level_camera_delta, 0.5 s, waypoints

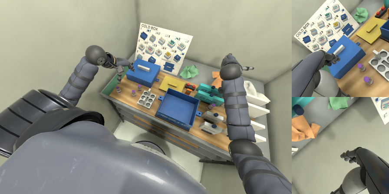R 508 402 434, 96 12 25, -28 42 87, 96, tips 15 -12 123, 21 106 124, 4 106 125, -13 107 122, -28 104 102. L -115 459 408, 0 100 0, -60 0 -80, 96, tips 15 12 123, 21 -106 124, 4 -106 125, -13 -107 122, -28 -104 102. Base. Camera 684, 0 87 50, 100 0 0

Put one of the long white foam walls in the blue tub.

R571550410529558591500t500500500i500500500m500500500 L500500500 B500500500
